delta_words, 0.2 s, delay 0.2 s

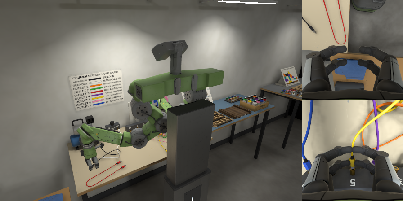R 90 936 1587, 0 100 -1, -88 0 -48, 0, tips 19 -7 131, 18 6 132, -18 11 129, -18 -13 131. L -382 790 857, 0 100 0, 54 0 -84, 26, tips 18 21 131, 18 -21 131, -18 -21 130, -18 21 131. Base. Camera 982, -1 39 92, 100 3 0

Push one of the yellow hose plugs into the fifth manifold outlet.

R left 6 away 11 tipaway 0t500518486i500472477m500475483r500527480 L right 1 near 1 tipaway 0 open 1t500501500i500499501m500500500r500500500 B500500500
